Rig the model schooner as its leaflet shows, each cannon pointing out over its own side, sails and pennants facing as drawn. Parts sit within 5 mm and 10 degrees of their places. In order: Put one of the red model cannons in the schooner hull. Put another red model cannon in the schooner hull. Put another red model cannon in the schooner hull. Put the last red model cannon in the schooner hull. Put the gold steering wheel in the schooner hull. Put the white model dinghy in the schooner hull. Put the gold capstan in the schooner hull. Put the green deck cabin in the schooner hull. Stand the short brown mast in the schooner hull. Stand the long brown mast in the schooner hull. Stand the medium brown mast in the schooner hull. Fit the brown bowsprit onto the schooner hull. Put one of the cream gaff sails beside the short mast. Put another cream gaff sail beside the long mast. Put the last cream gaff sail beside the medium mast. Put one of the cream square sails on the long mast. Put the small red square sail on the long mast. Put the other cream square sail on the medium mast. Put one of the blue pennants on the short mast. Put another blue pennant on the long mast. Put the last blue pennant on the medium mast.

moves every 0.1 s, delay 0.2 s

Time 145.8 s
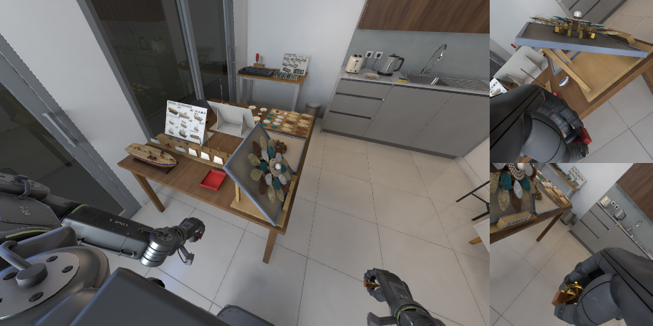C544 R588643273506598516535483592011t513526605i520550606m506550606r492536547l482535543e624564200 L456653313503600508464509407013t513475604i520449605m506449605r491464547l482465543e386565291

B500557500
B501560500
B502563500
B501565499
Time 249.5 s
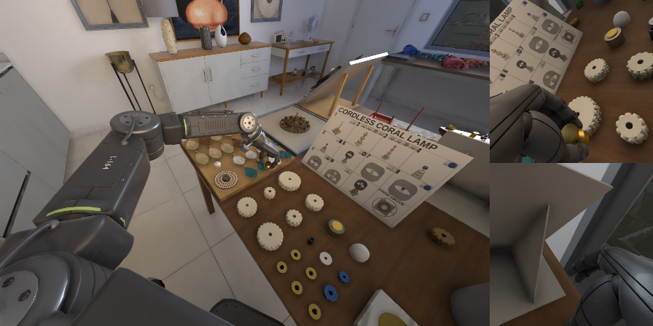C544 R701608289518595525593492464069t513498604i520580606m506580606r492534555l482533550e625550228 L522613363499600500400499508014t512476604i520449605m505450605r491464547l482465543e438554327

R498535448502517505500
R496529458502513504500
R495522470501509502500 Lt501489497m500507497
R496513483
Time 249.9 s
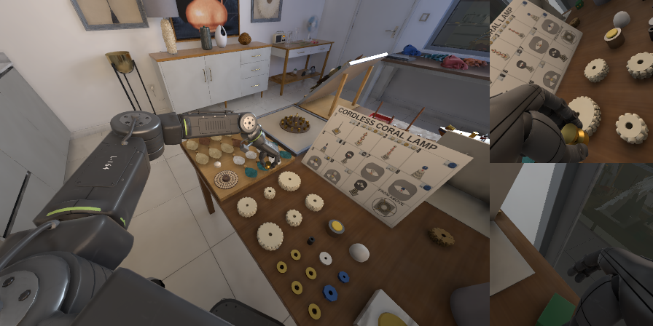C544 R701622271517596524583498445069t513498604i520580606m506580606r492534555l482533550e626555220 L522613363499600500400499508014t512476604i520449605m505450605r491464547l482465543e438554327

hold
hold
hold
hold
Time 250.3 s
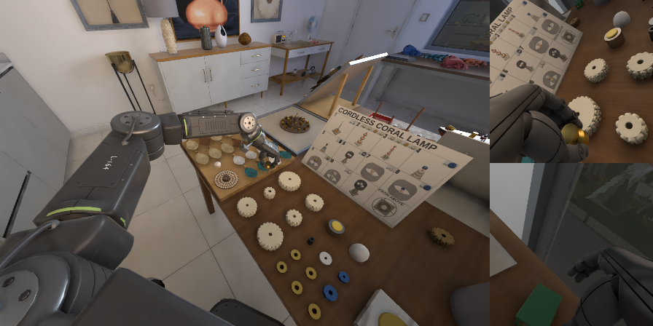C544 R701626265518596523580500440069t513498604i520580606m506580606r492534555l482533550e626556216 L522613363499600500400499508014t512476604i520449605m505450605r491464547l482465543e438554327

hold
hold
R498498500
hold
R498498500
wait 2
R502506505
R505514510500500501500
R506521512
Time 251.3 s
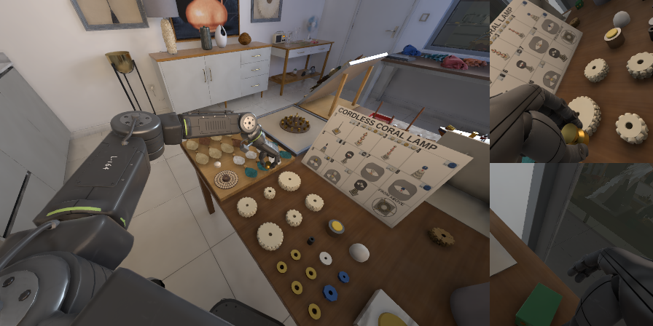C544 R700626266518596523580500440069t513498604i520580606m506580606r492534555l482533550e626556216 L522613363499600500400499508014t512476604i520449605m505450605r491464547l482465543e438554327

R505523511 Lt500489497
R503522507
R501519504
R499512501
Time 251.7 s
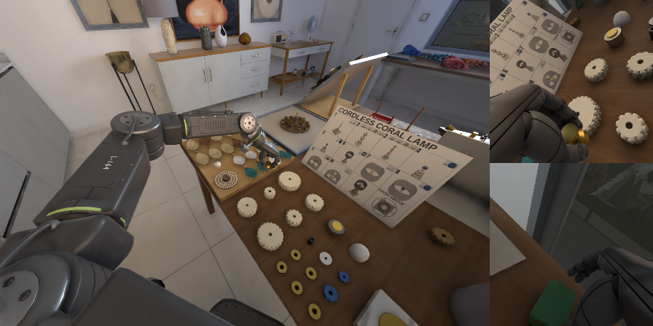C544 R702633269516596523580501440069t513498604i520580606m506580606r492534555l482533550e625560225 L522613363499600500400499508014t512476604i520449605m505450605r491464547l482465543e438554327

hold
hold
hold
Rt500505500i500499499m500498499
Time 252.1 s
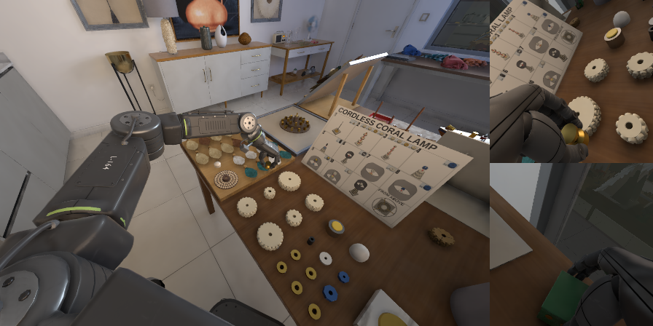C544 R703638270517596523580501440069t513498604i520580606m506580606r492534555l482533550e624564229 L522613363499600500400499508014t512476604i520449605m505450605r491464547l482465543e438554327

Rt500507500i500497499m500496499
R499498499t500507500i500496500m500495500
Rt500506500i500494500m500495500
Rt500506500i500494500m500495500
Rt500506500i500495500m500495500
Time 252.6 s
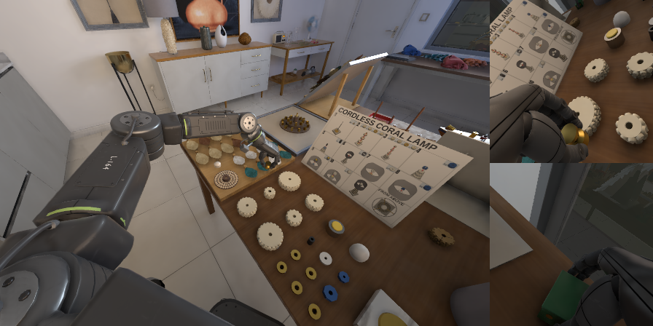C544 R703638270517596523580500440060t513504604i520577605m506576605r492534555l482533550e624564229 L522613363499600500400499508014t512476604i520449605m505450605r491464547l482465543e438554327

R499499500t500505500i500494500m500495500
Rt500505500i500494500m500495500
Rt500501500i500499500m500499500
Rt500507500i499498500m500498500l500500499
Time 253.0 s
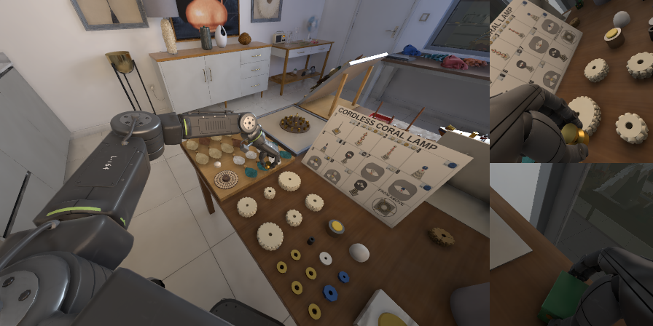C544 R703638270517596523580500440048t513510604i520570605m506570605r492534555l482533550e624564229 L522613363499600500400499508014t512476604i520449605m505450605r491464547l482465543e438554327

Rt501512499i499496500m500496499r500500498l501500498
Rt501513499i499495500
Rt501513499i500493500m499494499r500500497l501500498
Rl500500498
Rr500500498l500500498
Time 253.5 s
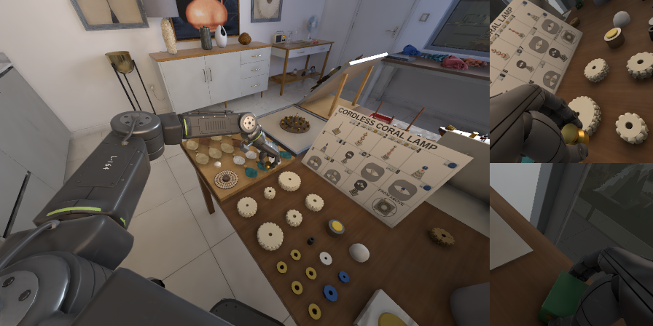C544 R703638270517596523580500440046t513511604i520570605m506570605r492534554l482533549e624565229 L522613363499600500400499508014t512476604i520449605m505450605r491464547l482465543e438554327

Rr500500498l500500498
hold
Rm500494499r500500498l500501498
hold
R498498499 L499498499
R498495499t500513498r499501498l500501499e499496503 L499495499e502497500
R499490499e499492503 L499491499e502492500
R499484499e499486504 L498486499t499490498e502487500
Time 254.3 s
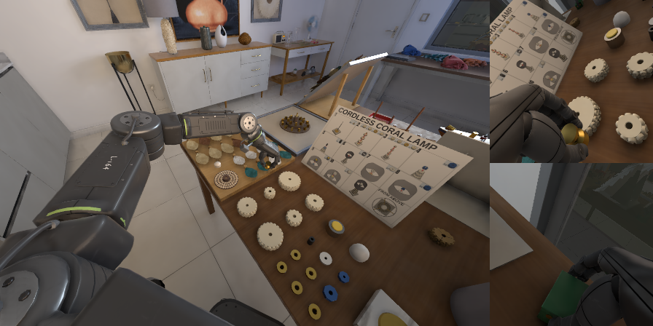C544 R703638270517596523580500440046t513511605i520569606m505569605r492534549l482534544e624564229 L522613363499600500400499508014t512476604i520449605m505450605r491464547l482465543e438554327

R498479499e499482503 L498481499e502482500
R498474499e499477503 L499475499e502477500
R498470499i499493499r500501499l500501499e499473503 L499471499e502473500
R498466499e500470502 L499467499e502470500
